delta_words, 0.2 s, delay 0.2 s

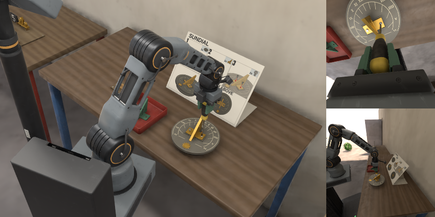R 195 928 1036, 0 100 1, 69 0 -72, 29. Base. Camera 1982, 2 67 74, 100 -3 0

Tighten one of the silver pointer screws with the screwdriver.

R left 1 down 1 away 2 cw 53 tipleft 1 close 29 B500500500
